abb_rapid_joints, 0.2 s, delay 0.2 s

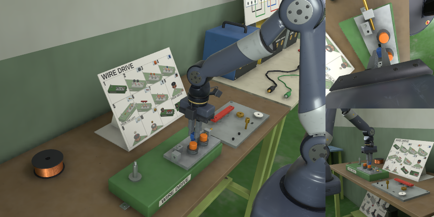R joints -9 28 101 0 51 97, 444 59 115, 0 0 -100, -100 -3 0, 13. Torso joints 530. Base. Camera -40 824 719, 55 -67 -49, -76 -65 4
MoveAbsJ [-8.7,27.7,100.7,-0.1,51.5,97.3], vmax, fine, tool0;
g_MoveTo 12.8;
Set_torso [530.0];
Set_base [0.0,0.0,0.0];

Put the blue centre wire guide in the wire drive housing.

MoveAbsJ [-8.7,28.2,100.9,-0.2,50.9,97.4], vmax, fine, tool0;
g_MoveTo 0.0;
Set_base [0.1,0.1,0.0];
